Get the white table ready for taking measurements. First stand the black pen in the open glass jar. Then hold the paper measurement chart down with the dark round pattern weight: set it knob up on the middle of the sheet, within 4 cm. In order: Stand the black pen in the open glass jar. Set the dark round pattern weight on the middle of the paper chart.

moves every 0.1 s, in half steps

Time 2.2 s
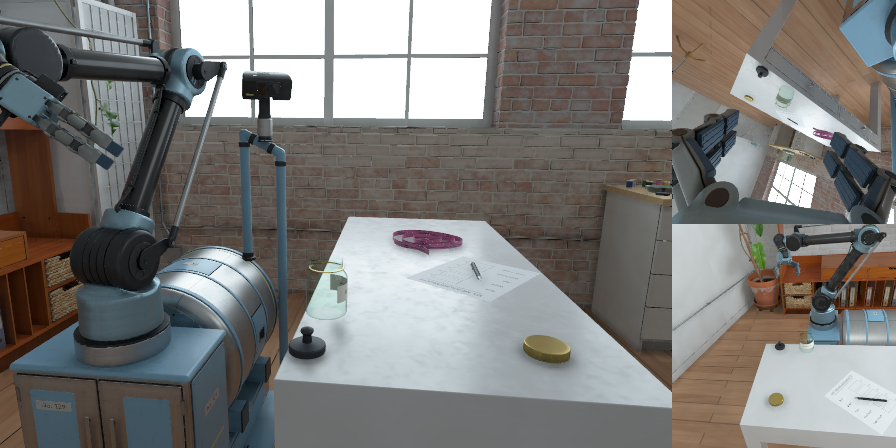C512 R409510431578560517469514594120

R501498502500500500460
R512502509498498501460
R531506517499494503460
R555512528498492504460
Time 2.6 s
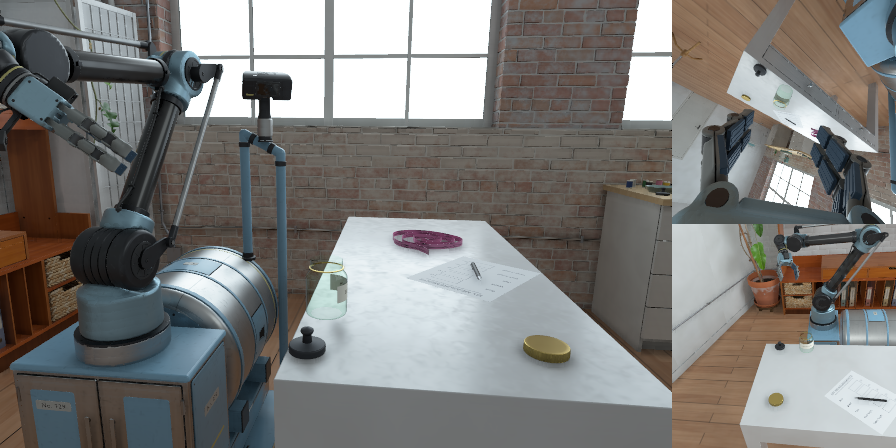C512 R413511433577561519466514593081

R572516533498488504460
R581520541496486505463
R582520538496486505500
R582520538498488504500
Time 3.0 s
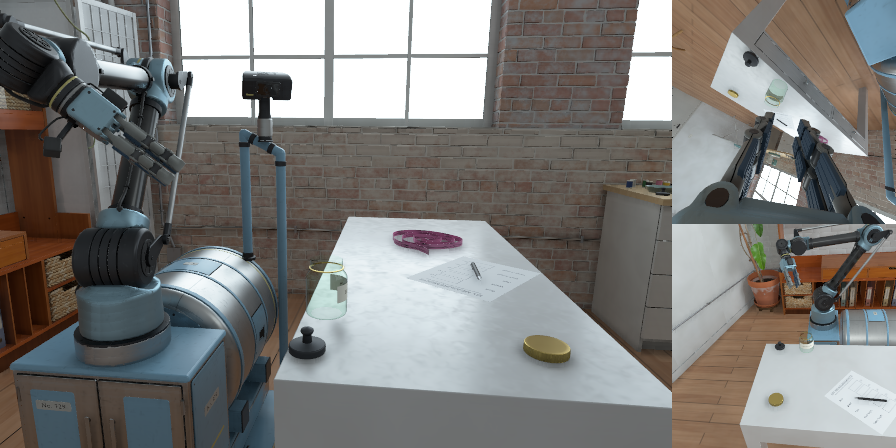C512 R430516440572565525456515589036

R579520538498488504500
R579518538498488504500
R579518538498488504500
R581520537498486504500
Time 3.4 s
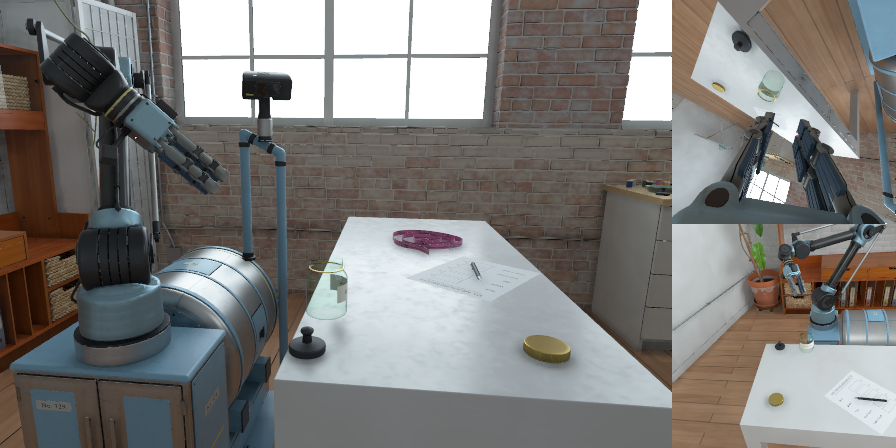C512 R446520448567568530448514584036

R582520538499486503500
R585520539499486503500
R587522540498486504500
R593524541498484504500
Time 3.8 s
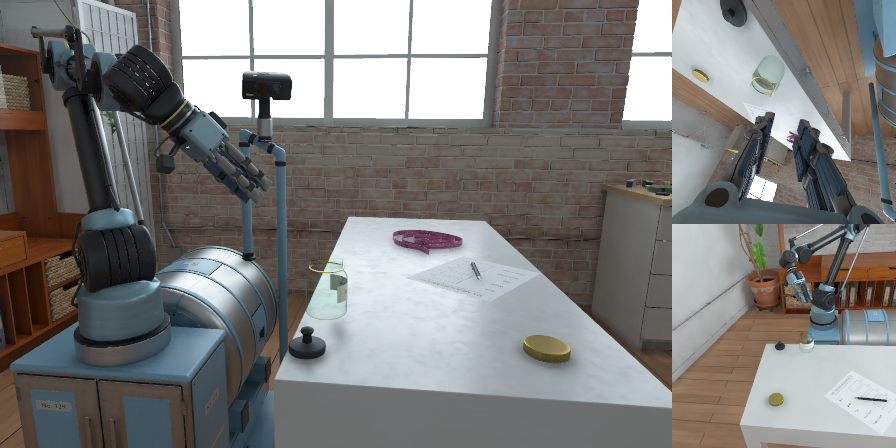C512 R464525455561571536439513578036

R598526545499484503500
R602528545499482503500
R603528547499482503500
R604528544500482504500
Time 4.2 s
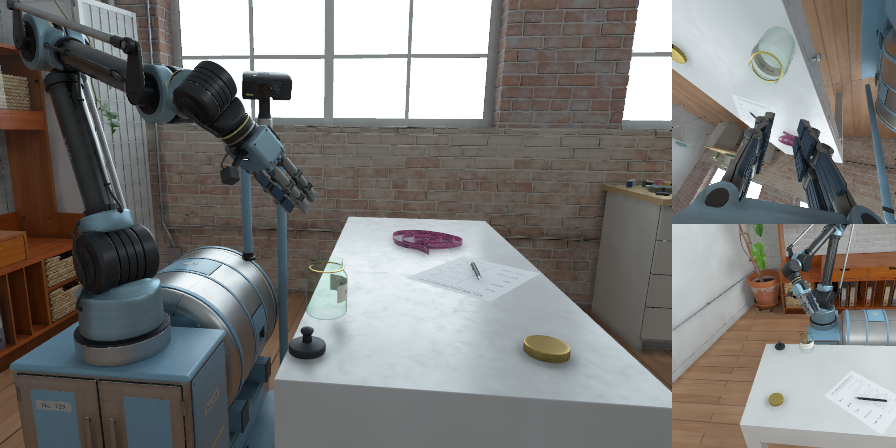C512 R485532464554573543429511570036

R602528545500482504500
R604528544500482504500
R602530545499482503500
R602530545501482502500
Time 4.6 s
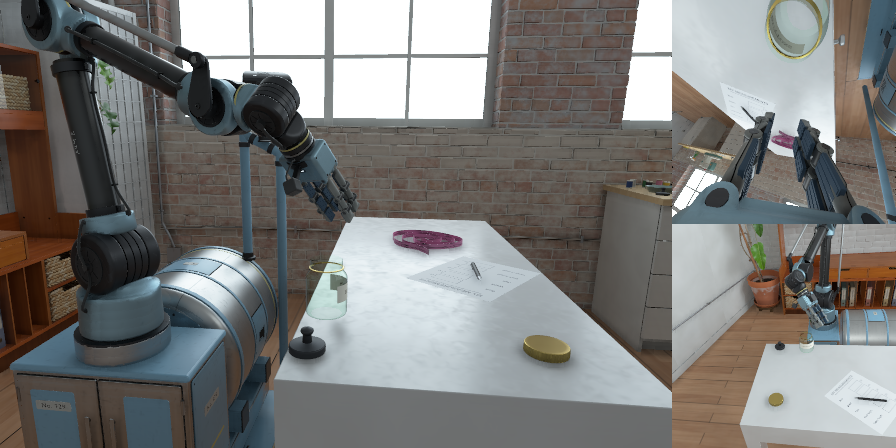C512 R506538473545575549420509560036

R602530545502482503500
R604530544502482503500
R604532544502482503500
R604532544502482503500
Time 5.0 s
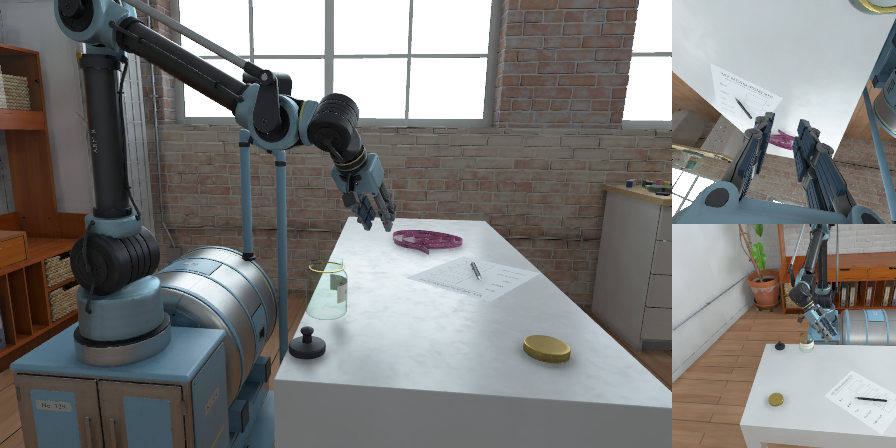C512 R526545482536575555413506549036

R604534544502482503500
R602534545501482502500
R602536545501480502500
R601536543504480502500
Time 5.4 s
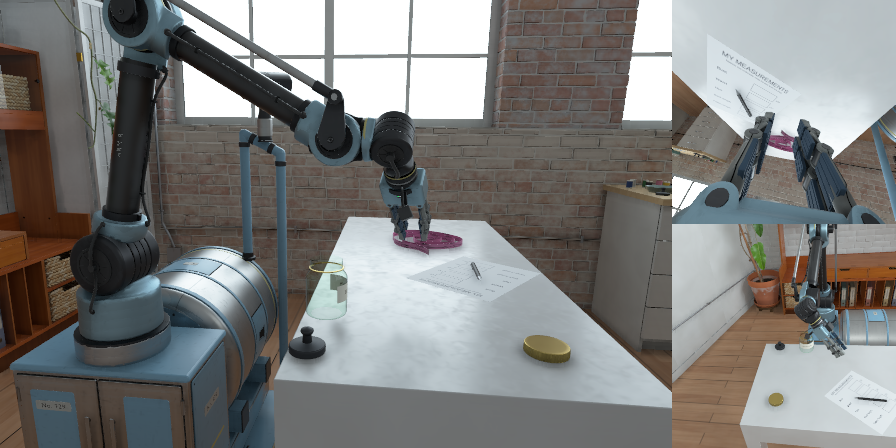C512 R547552491527575560407504537036

R603538542504482502500
R601538543504482502500
R601540543504482502500
R598542543504482502500
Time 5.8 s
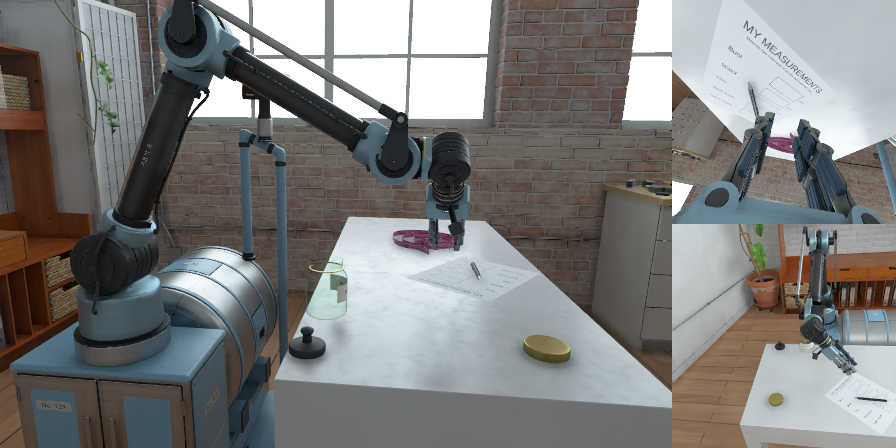C512 R568560500517574565403501524036

R597544541503484501500
R586544538503488501500
R574542532503492501500
R553536525502496499500
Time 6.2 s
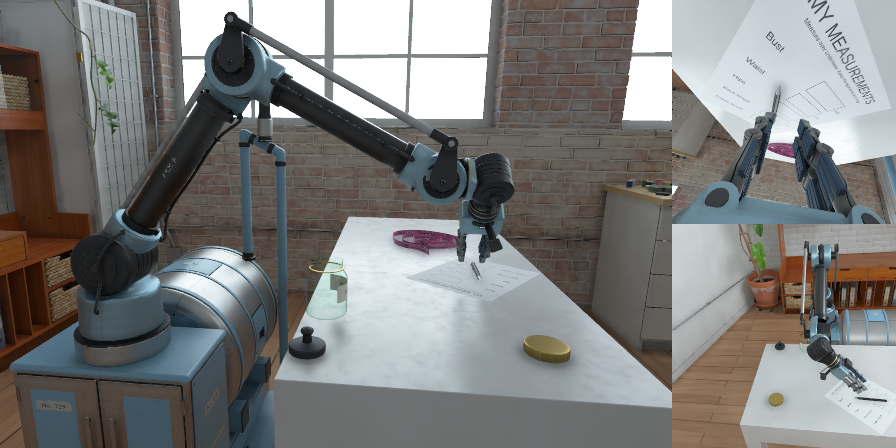C512 R585570507510573567401499516036

R535528517
R518518508
R507508505500500500500
hold
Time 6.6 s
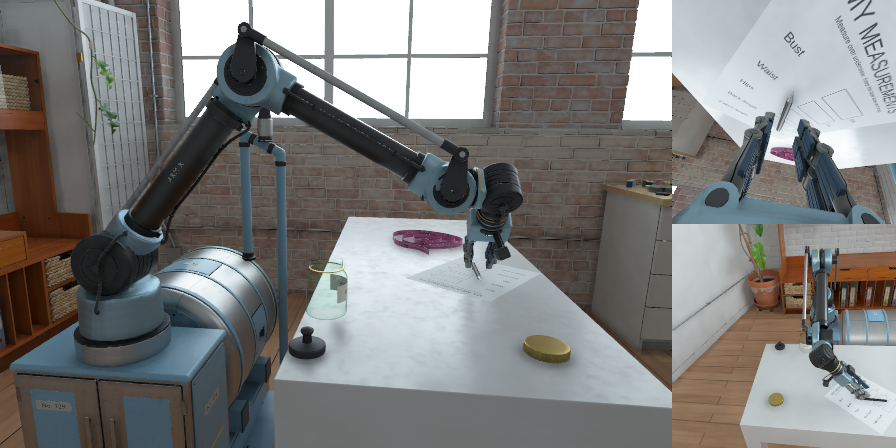C512 R588573509510573568401500516036

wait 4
R501498502
hold
hold
hold
R498502501
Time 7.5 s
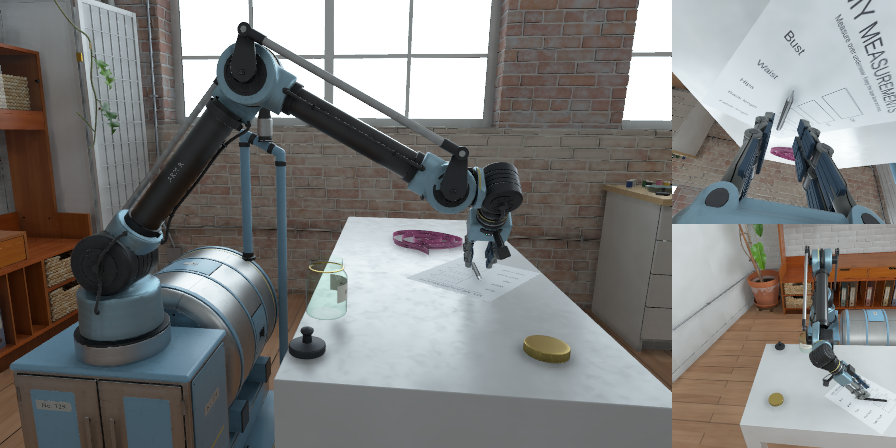C512 R588573509511573568401500516036

R500506500
R502510499
R502512499
R499512498500502500500
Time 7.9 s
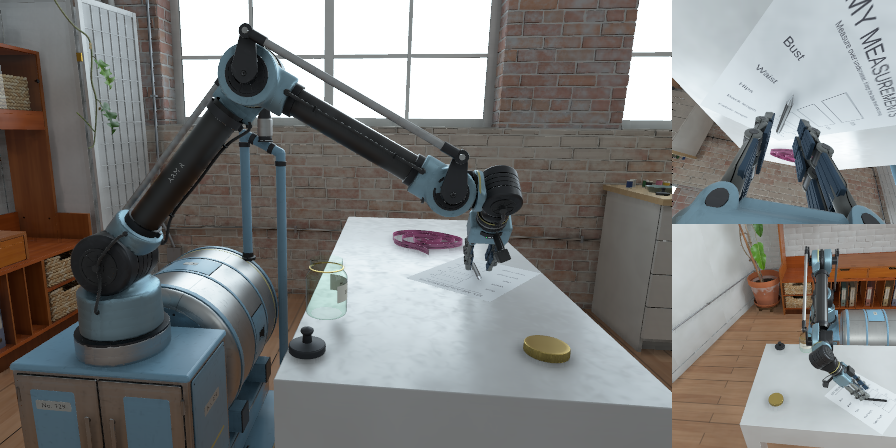C512 R588575508511573568401500516036

R499510498
R500510500
R503510501
R501512502
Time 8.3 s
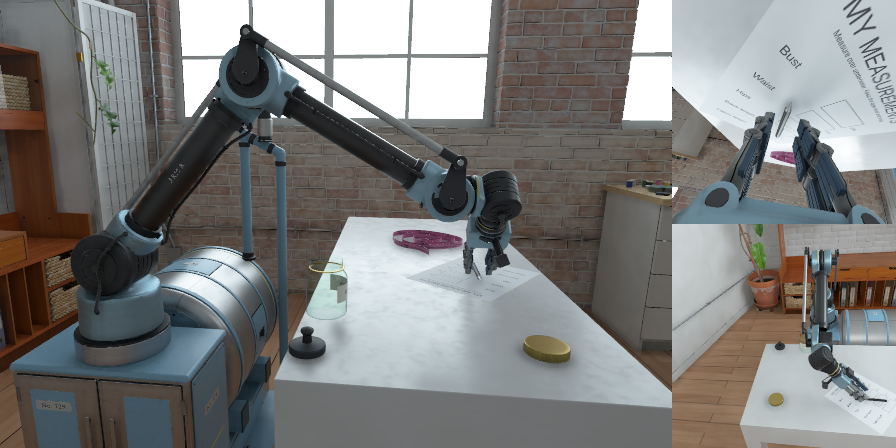C512 R588577508511573568401500517036

R501512502
R501510502
R501510502
R498510501
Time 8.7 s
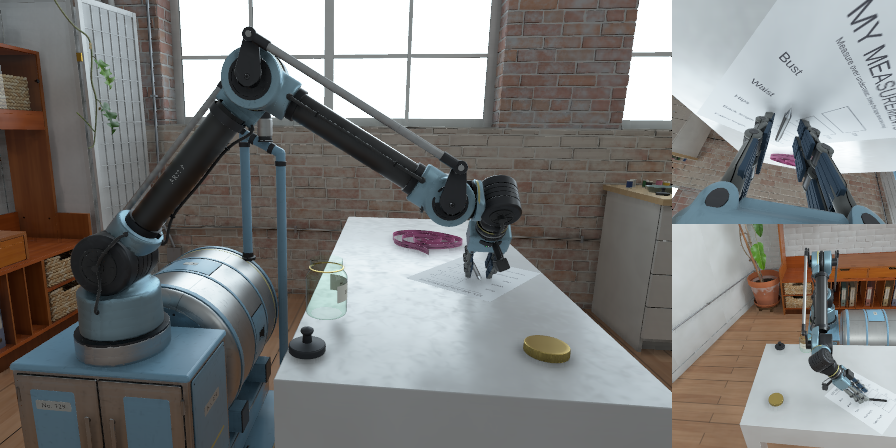C512 R588579508511573568401500517036

R501498502
R501498502
hold
hold
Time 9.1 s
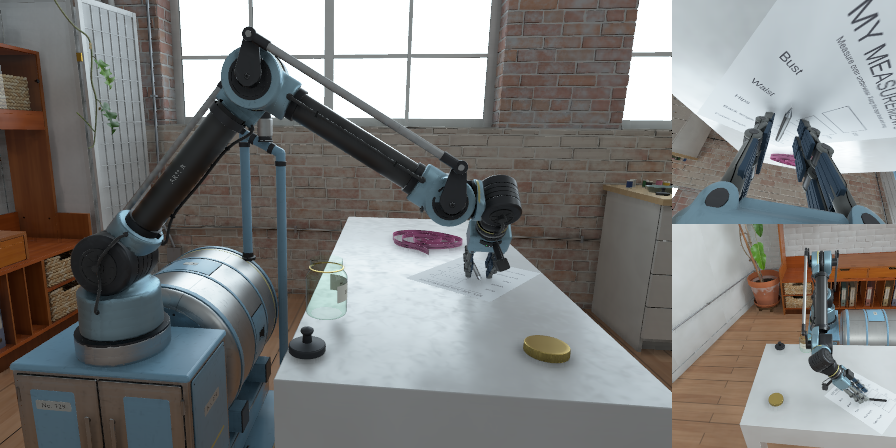C512 R588579508511573568401500517036

hold
hold
hold
R498498501
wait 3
R501500502500500500464
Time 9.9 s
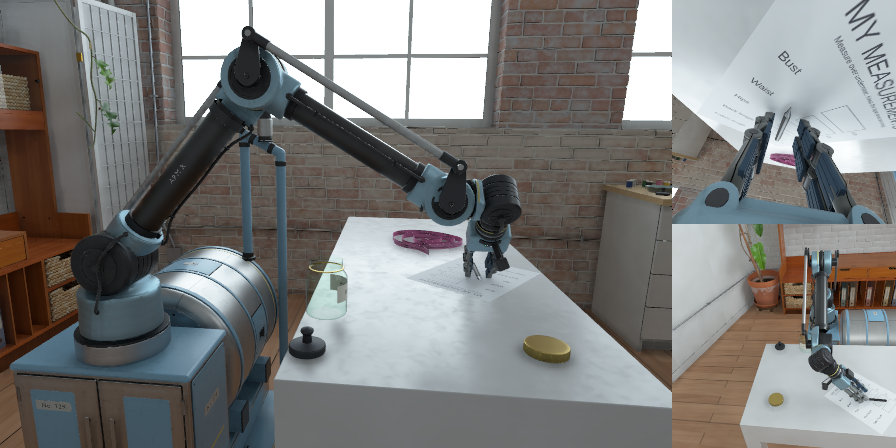C512 R588579508511573568401500517036

hold
hold
hold
hold
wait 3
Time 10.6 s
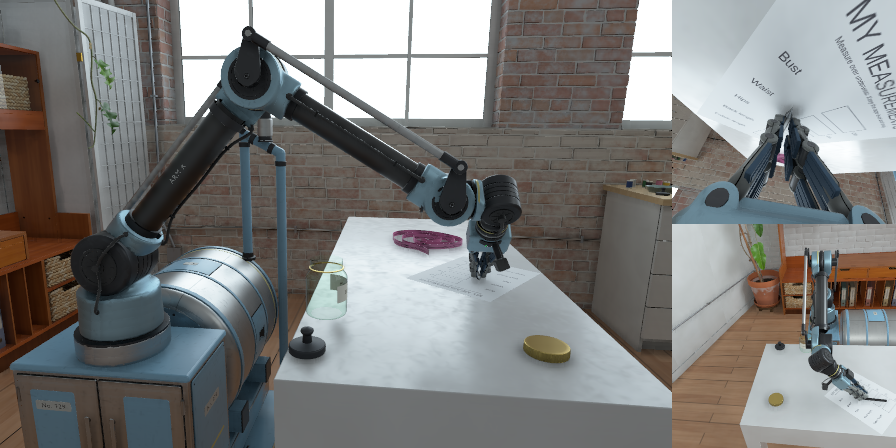C512 R588579508511573568401500517009

R491480496499500498500
R479462491495498496500
R462444482491496489500
R452440477486492480500
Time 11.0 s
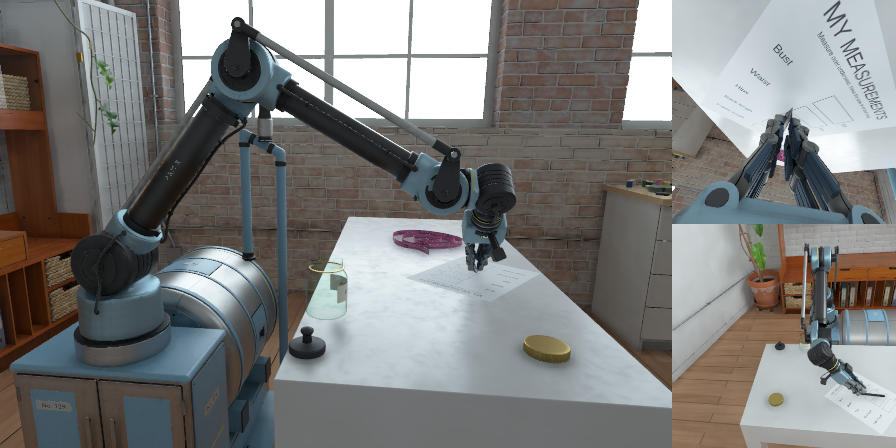C512 R584572506513574566401504515009

R445440472481490474500
R445446472478488474500
R445450472477488472500
R444452470475486473500
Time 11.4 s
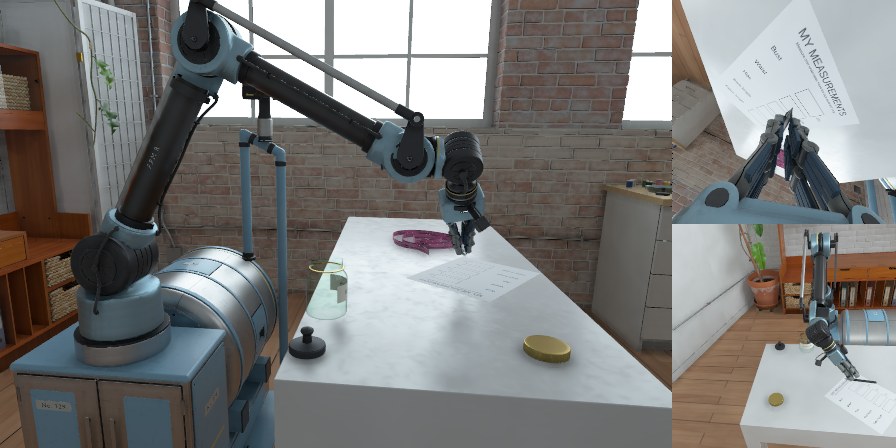C512 R573561499523580556403524505009

R441454469473486474500
R439456470473486474500
R439458470472486475500
R438460469471486477500
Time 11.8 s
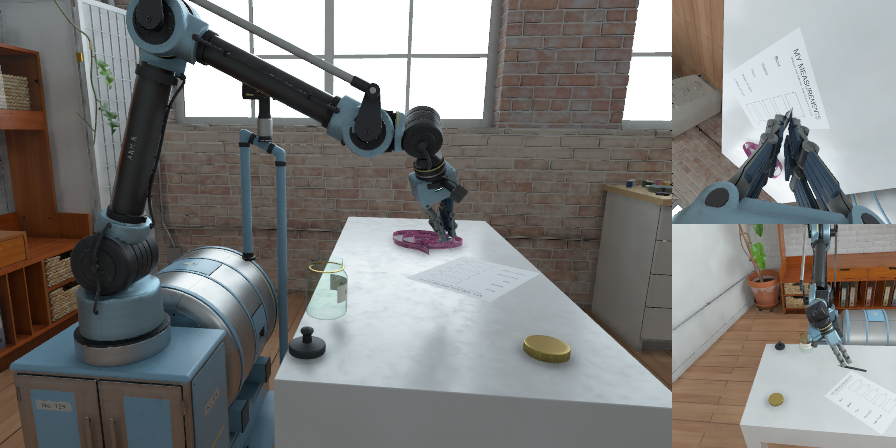C512 R560551493533584543410542489009

R440460468471486477500
R438462469469484478500
R437462467467484479500
R437464467468486481500
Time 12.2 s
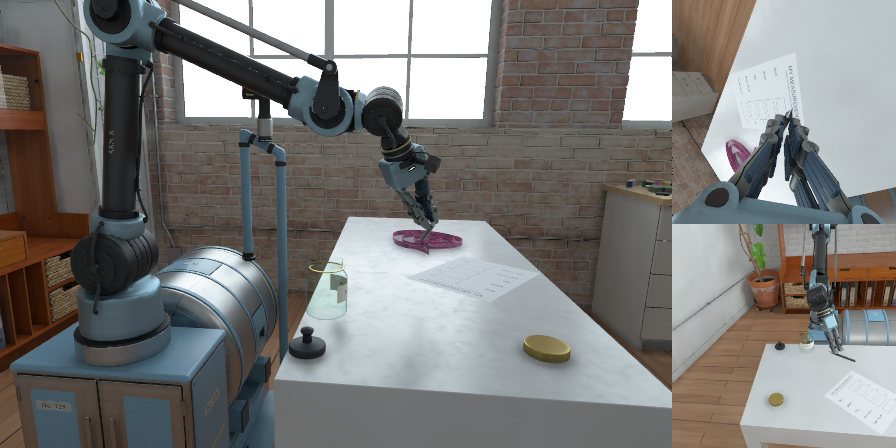C512 R548543485543586529419550469009

R435464468468486484500
R435466468466484485500
R434468466465484488500
R436468465465486490500
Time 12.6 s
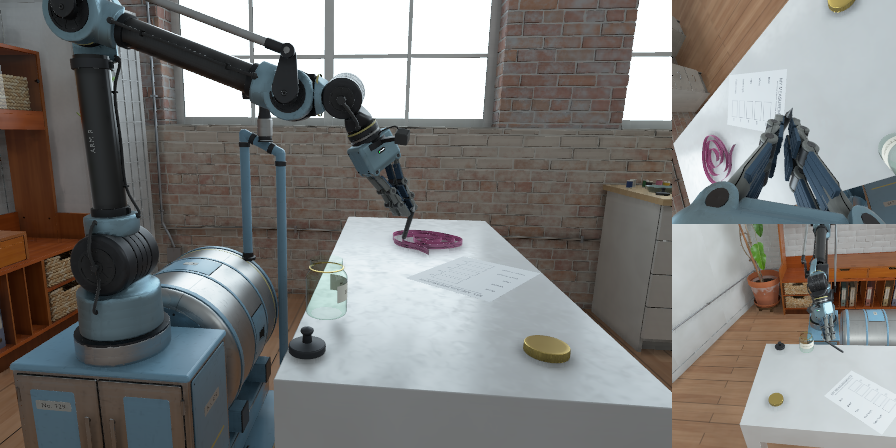C512 R536537479549586516428550452009

R434470466463486491500
R434470466464486493500
R433472464464486493500
R433472464463486496500
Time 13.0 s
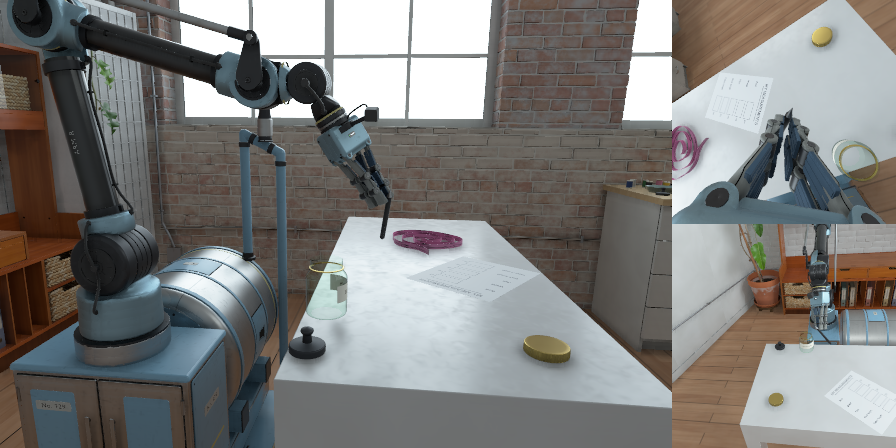C512 R520530470554584498439538431009

R432474465463486496500
R432478465461486497500
R432480465462488499500
R433484467463488500500
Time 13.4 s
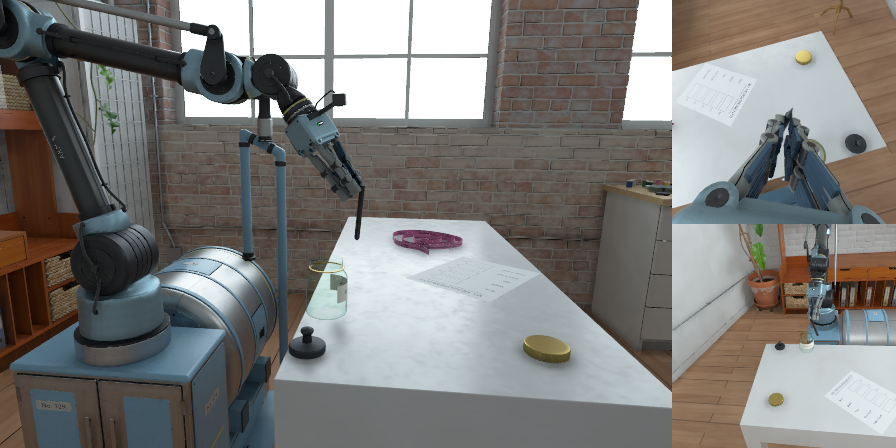C512 R506525462557580482447519417009

R438490469466490501500
R445496472471492503500
R456504479480496502500
R469510486489498502500
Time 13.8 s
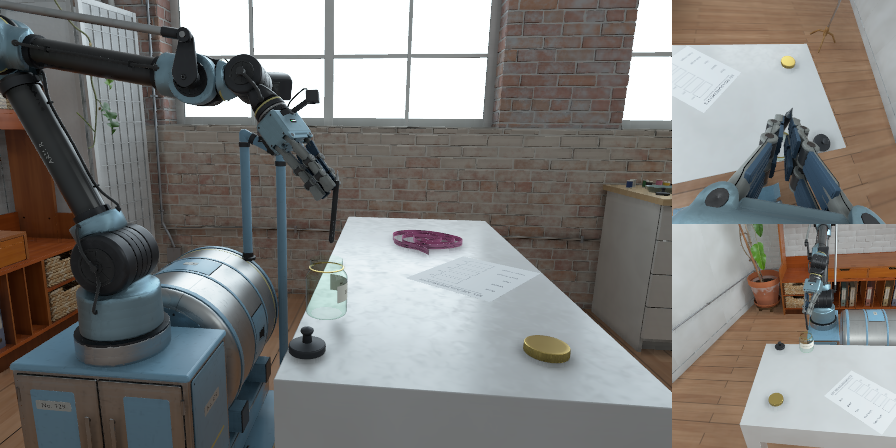C512 R494524456558576471453502412009

R485508495
hold
R500500504
hold
hold
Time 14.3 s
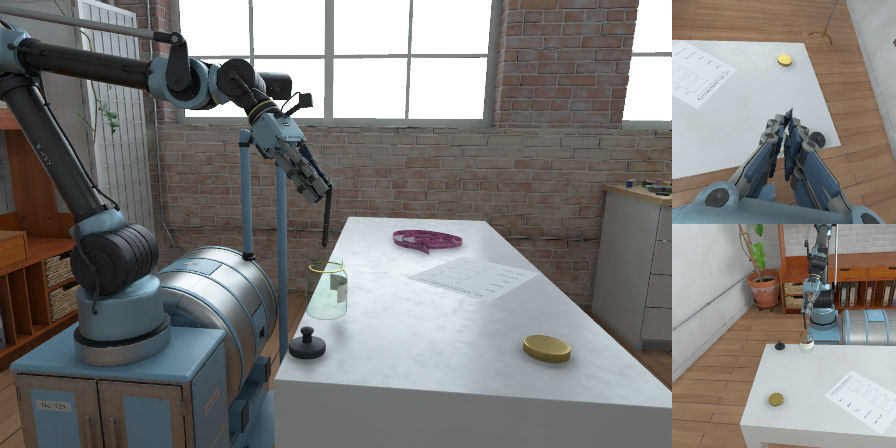C512 R492525455558576469453500412009

hold
R501498506
hold
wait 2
R501516506
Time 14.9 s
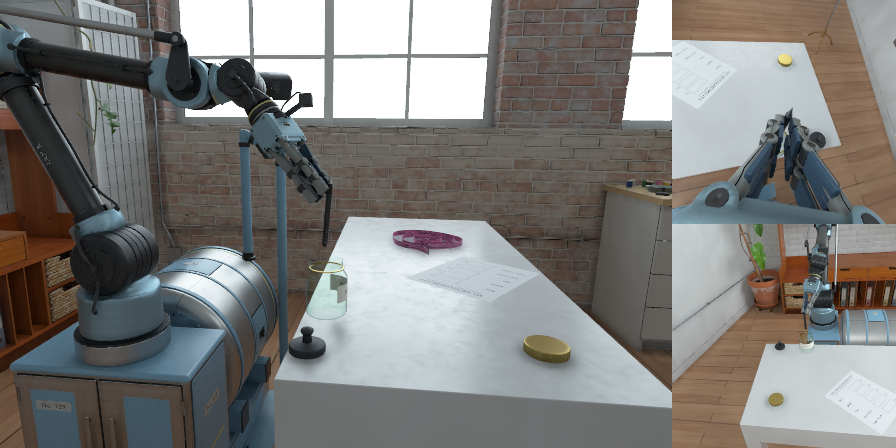C512 R492525455558576469453500412009

R501532509
R496548509
R492558509
R490564510
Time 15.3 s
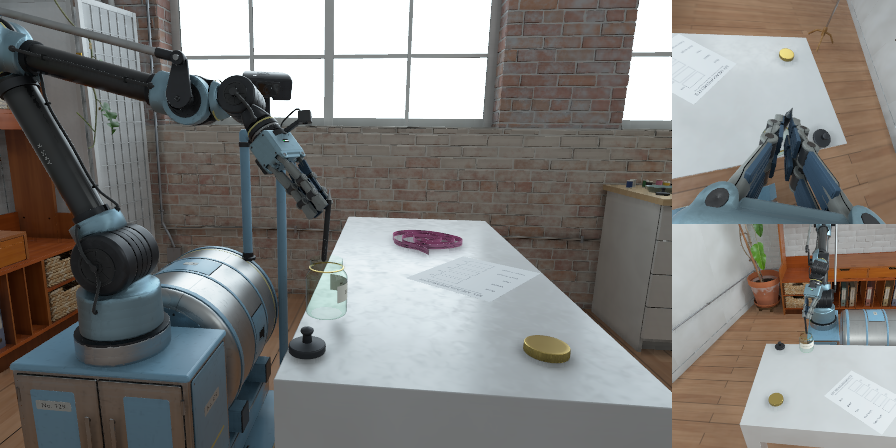C512 R491534456558575469453500412009

R490564510
R490564510
R489562509
R491554508
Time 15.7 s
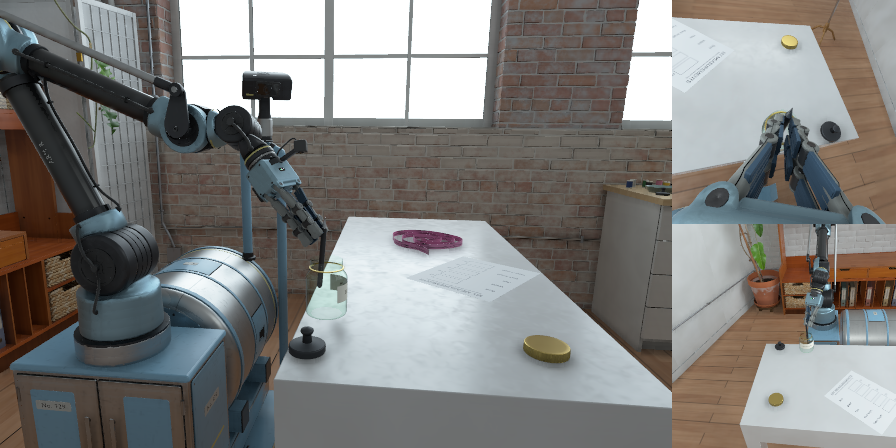C512 R489548457558575469453500412009

R493542508
R495528507
R497514506
hold
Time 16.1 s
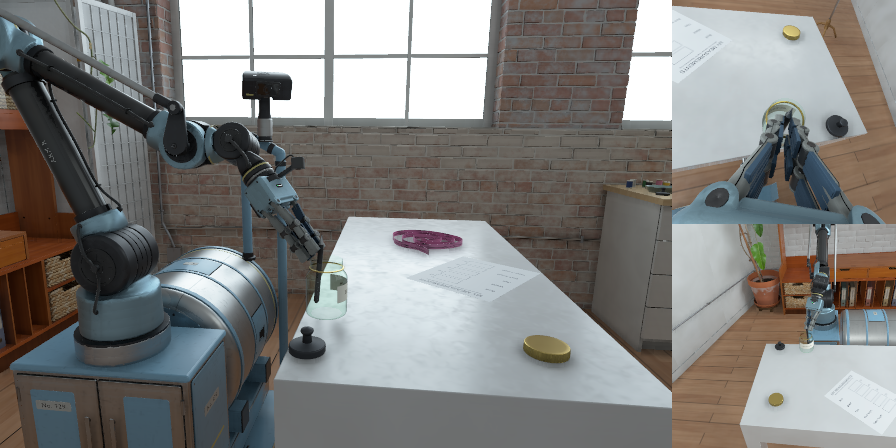C512 R488555458558575469453500412009

R500500504
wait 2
R502500503500500500540
R502500503500500500540
R499498503500500500540
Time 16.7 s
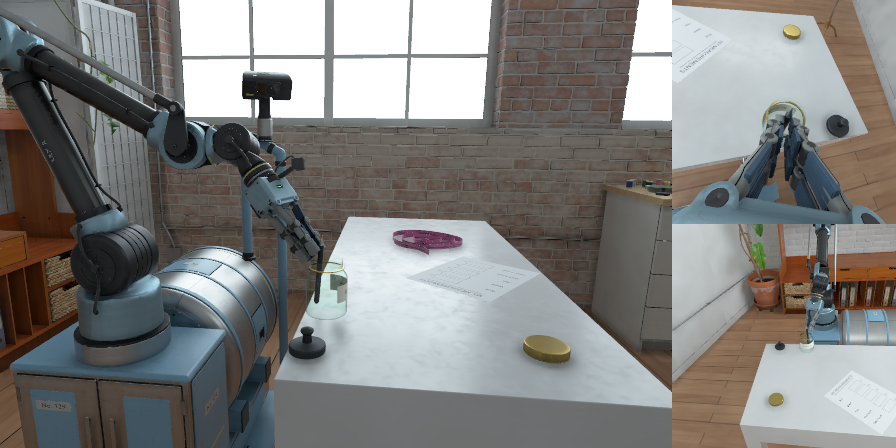C512 R488555458558576469453500412009

R499498503500500500540
R500500504498500501540
R500500504498500501537
hold
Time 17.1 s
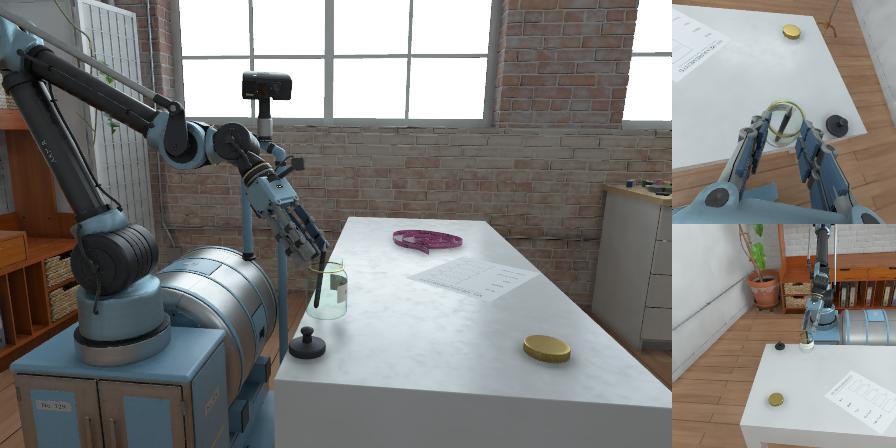C512 R488555458558575469453500412049

hold
hold
hold
hold
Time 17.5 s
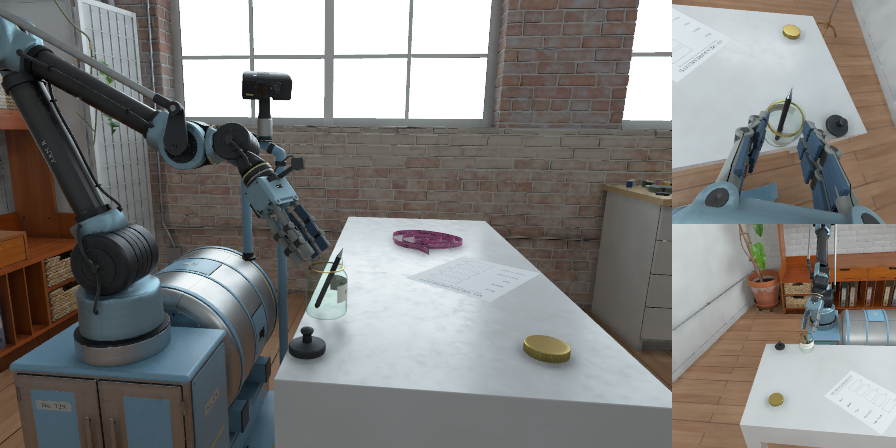C512 R488555458558575469453500412050

hold
R492482498
R481464490
R470446476501500502500
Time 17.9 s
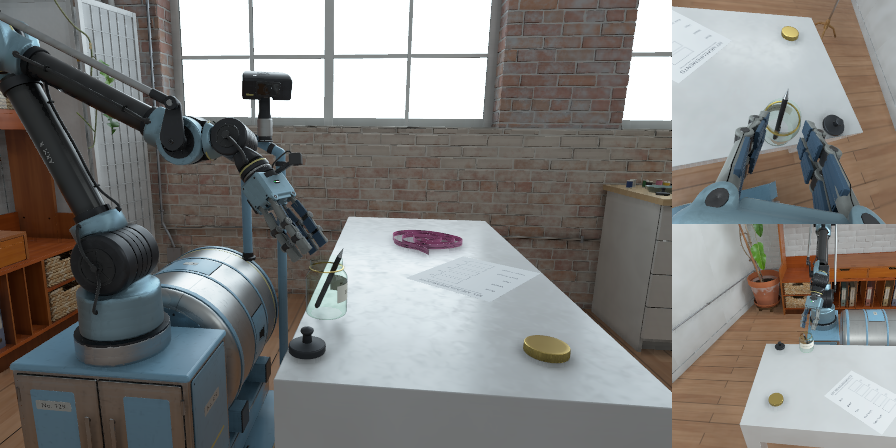C512 R486551457558576469453500412050

R469436462502500503500
R477436440502498503500
R486446420501498506500
R502474404501498506500
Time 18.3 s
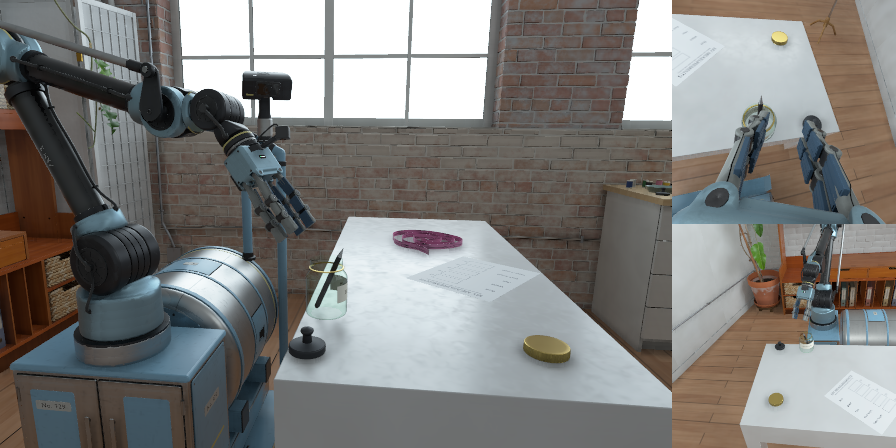C512 R481539444556578472455501411050

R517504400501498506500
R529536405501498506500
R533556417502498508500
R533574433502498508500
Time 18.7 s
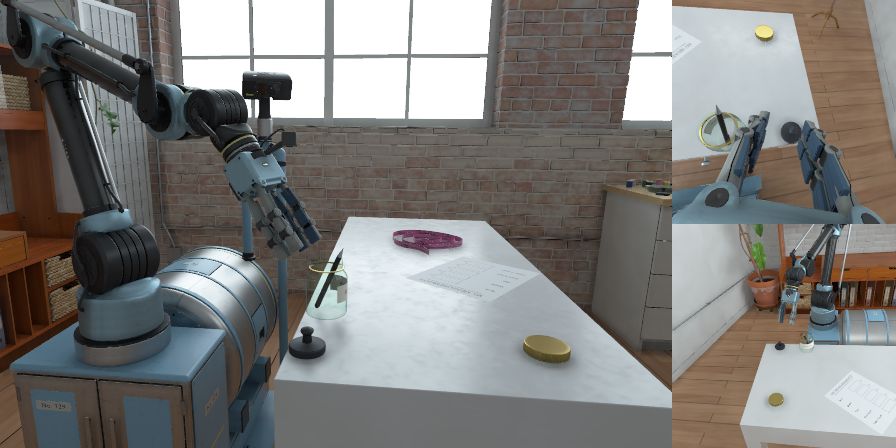C512 R485545425553581475457501410050

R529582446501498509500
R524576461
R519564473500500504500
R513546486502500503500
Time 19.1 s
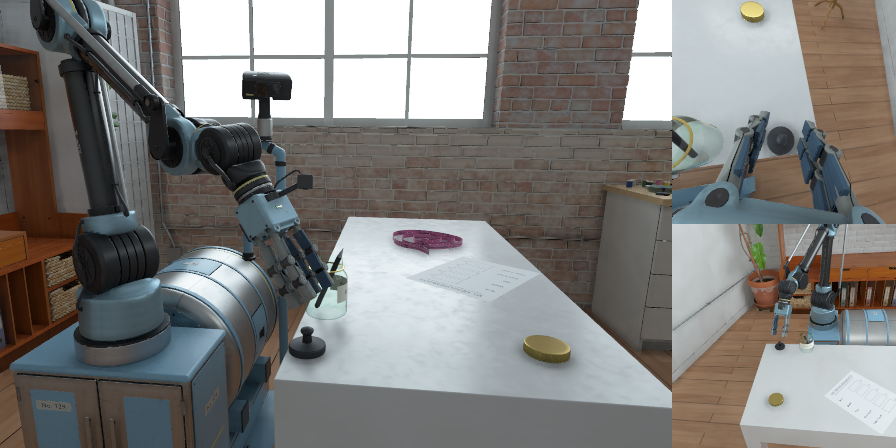C512 R490561415550583477458500409050

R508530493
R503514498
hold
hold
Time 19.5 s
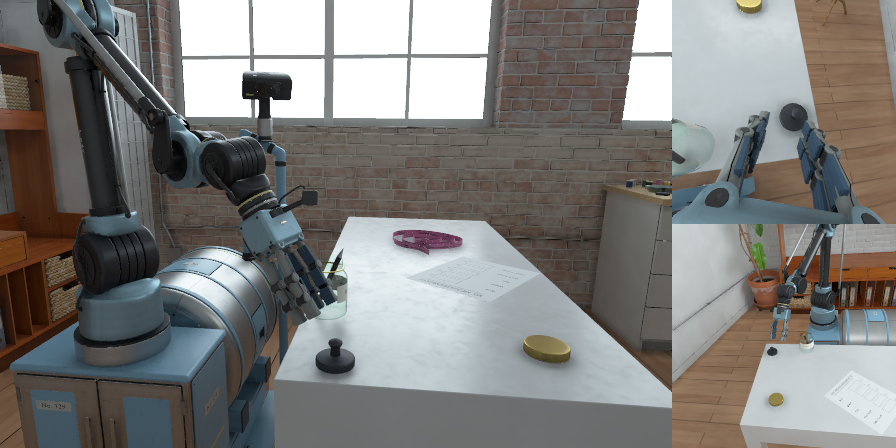C512 R491565414550584477458500409050

hold
hold
hold
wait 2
R515496487
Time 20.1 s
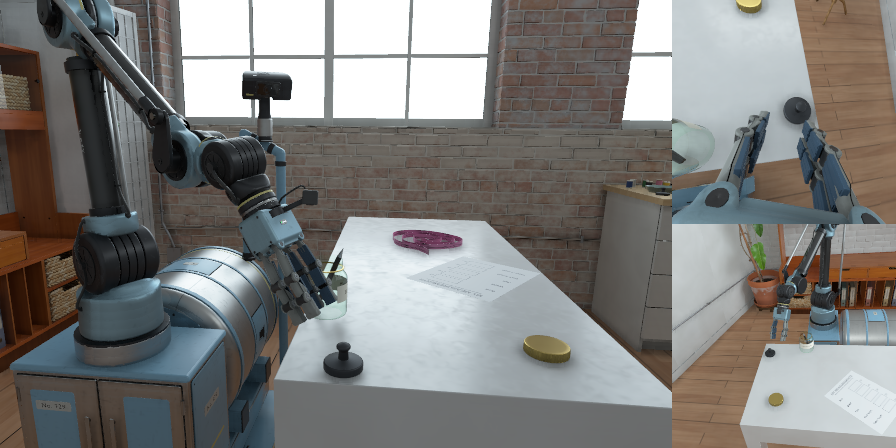C512 R491565414549584477458500409050

R531494470
R544492461
R546494460
R547500457
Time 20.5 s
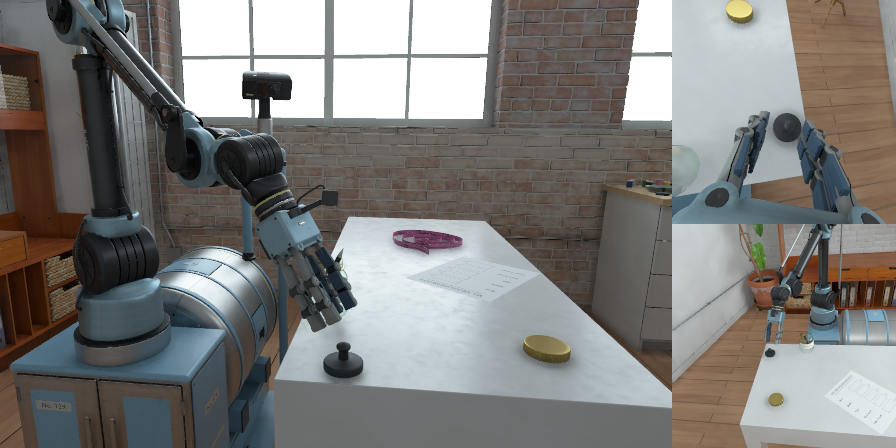C512 R500564405549584478458500409050

R544508461
R531528473
R516544488
R505542497
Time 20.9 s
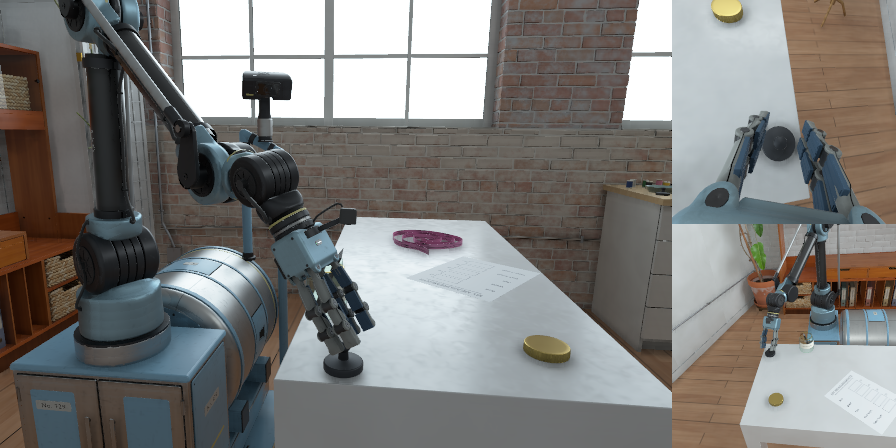C512 R506571400550584478458500409050

R501528502
R499512503
hold
hold
hold
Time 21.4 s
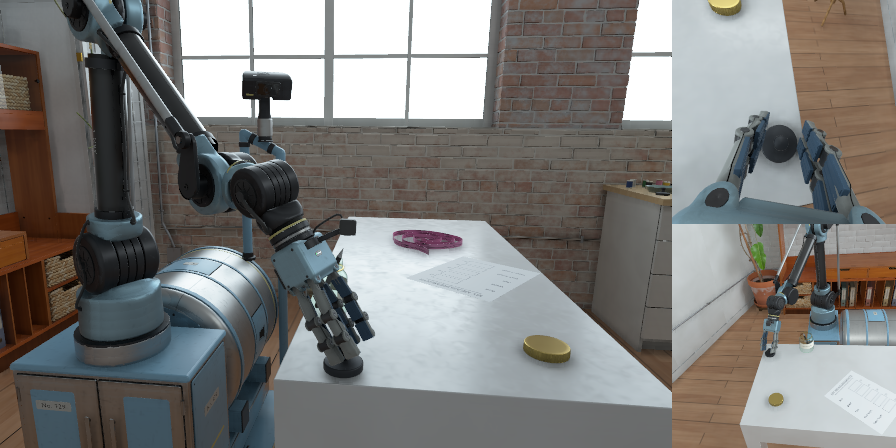C512 R505574400549584477458500409050

R501498502498500501460
R501498502498500501460
R501498502500500500460
R501498502500500500463
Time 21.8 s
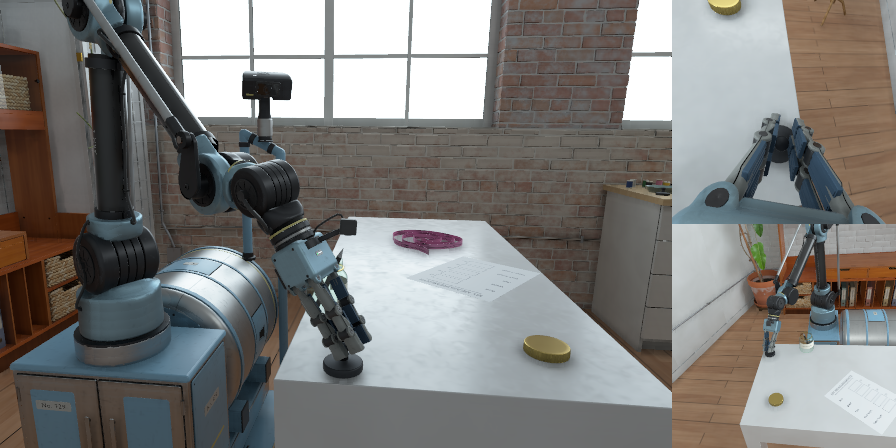C512 R506574400549584477458500409020

hold
hold
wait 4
R506480510
R515460522
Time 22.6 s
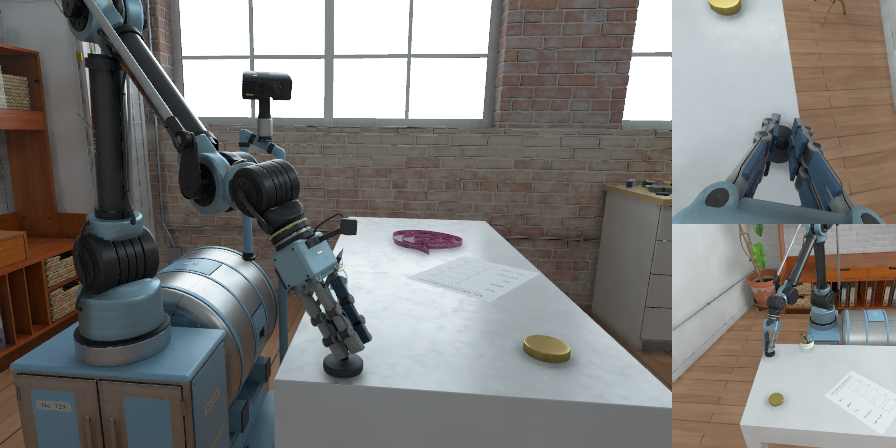C512 R506574400549584477458500409019

R527448542500498500500
R540446558
R553450576500496500500
R559456583502494499500
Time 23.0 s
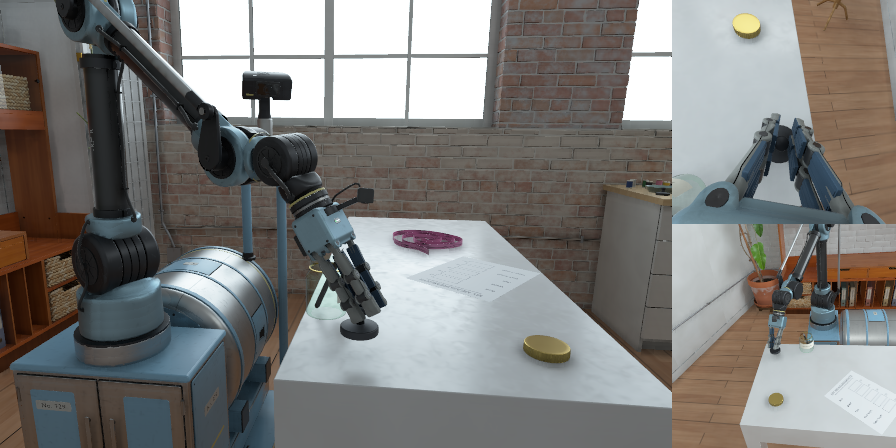C512 R512564409549584477459499409019

R564462588502490499500
R565466589502490499500
R567472593500490500500
R565476594500490500500
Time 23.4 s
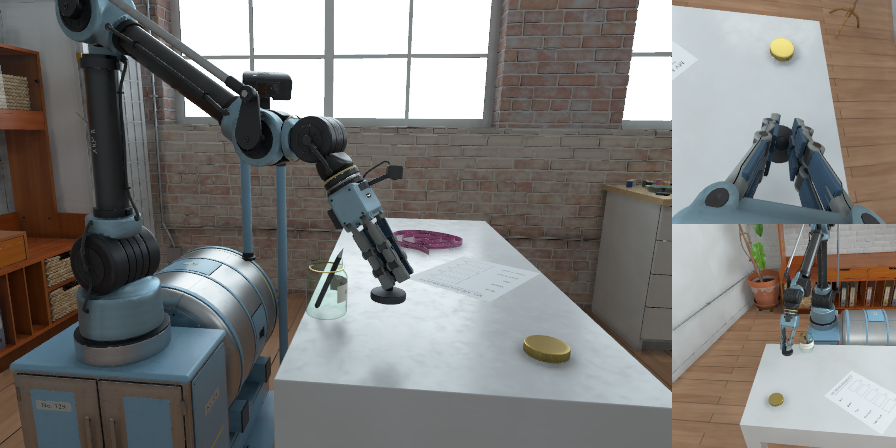C512 R527556429550585481465499407019

R565480594502488499500
R565482594502488499500
R567484593502490499500
R567488593502490499500
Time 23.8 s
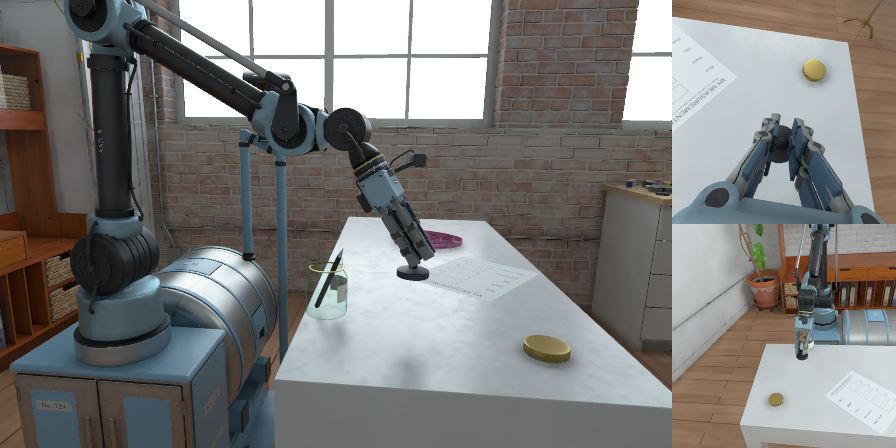C512 R541552448551585484471499404019

R567492593502490499500
R567494593500488500500
R567496593500490500500
R568500595502490499500
